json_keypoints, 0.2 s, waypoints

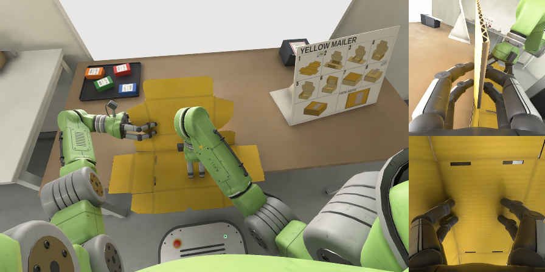R 378 -15 757, 0 1 -100, -100 5 0, 82, tips 18 -47 146, 18 51 145, -18 50 146, -18 -46 146. L 487 118 846, -10 -98 -17, -95 5 31, 1, tips 19 5 147, 18 -12 147, -18 -12 147, -18 5 146. Base. Camera 95 -9 1430, 49 -7 -87, -13 -99 0
{"right": {"points": [377.7, -16.2, 876.5, 428.7, -17.4, 756.5, 326.8, -12.5, 756.5], "thumb": [18.4, -47.3, 146.4], "index": [18.4, 50.7, 145.5], "middle": [-18.4, 49.5, 145.8], "ring": [-18.4, -46.3, 145.7]}, "left": {"points": [499.1, 236.2, 865.9, 476.9, 118.9, 849.3, 496.7, 118.0, 842.8], "thumb": [18.7, 5.3, 146.7], "index": [18.4, -11.5, 147.2], "middle": [-18.4, -12.0, 147.0], "ring": [-18.4, 4.9, 145.5]}, "base": [0.0, 0.0, 0.000]}

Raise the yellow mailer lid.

{"right": {"points": [376.0, -16.9, 861.3, 419.1, -19.0, 741.2, 332.2, -14.6, 741.4], "thumb": [18.3, -48.0, 146.9], "index": [18.4, 46.1, 146.9], "middle": [-18.4, 47.6, 146.7], "ring": [-18.4, -47.7, 146.8]}, "left": {"points": [498.5, 244.3, 862.6, 476.3, 127.1, 846.1, 495.9, 126.2, 839.5], "thumb": [18.7, 6.3, 145.6], "index": [18.4, -11.5, 146.2], "middle": [-18.4, -12.0, 146.0], "ring": [-18.4, 5.9, 144.5]}, "base": [0.1, 0.1, 0.001]}
